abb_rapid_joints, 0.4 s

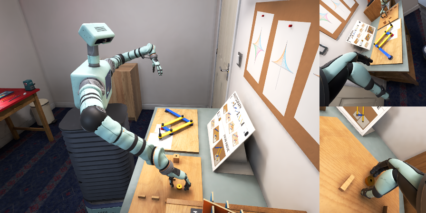R joints 52 94 -88 94 48 -21 78, 448 -537 26, -1 0 -100, 97 -26 -1, 45, tips 12 10 104, 18 68 105, 3 68 105. L joints 20 85 5 106 139 -93 -9, 420 368 273, 0 0 -100, -50 87 0, 81, tips 13 10 103, 18 -89 104, 3 -90 105. Torso joints 247. Base. Camera 348 -1105 734, 5 88 -46, 100 -8 -5
T_ROB_R: MoveAbsJ [51.8,93.7,-87.5,93.6,47.6,-20.8,78.0], vmax, fine, tool0;
T_ROB_R: g_MoveTo 45.1;
T_ROB_R: Set_thumb [12.5,10.4,104.4];
T_ROB_R: Set_index [18.0,68.0,105.0];
T_ROB_R: Set_middle [3.4,68.1,105.3];
T_ROB_L: MoveAbsJ [19.9,84.7,4.8,106.2,139.4,-92.8,-8.9], vmax, fine, tool0;
T_ROB_L: g_MoveTo 80.6;
T_ROB_L: Set_thumb [12.8,10.3,103.3];
T_ROB_L: Set_index [17.8,-89.0,104.3];
T_ROB_L: Set_middle [3.4,-89.5,105.2];
Set_torso [246.7];
Set_base [0.0,0.0,0.0];

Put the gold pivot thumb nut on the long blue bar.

T_ROB_R: MoveAbsJ [51.8,93.6,-87.4,93.6,47.6,-20.8,78.0], vmax, fine, tool0;
T_ROB_R: g_MoveTo 38.5;
T_ROB_R: Set_thumb [12.5,14.4,104.4];
T_ROB_R: Set_index [18.0,64.0,105.0];
T_ROB_R: Set_middle [3.4,64.1,105.3];
Set_base [0.1,-0.2,0.0];
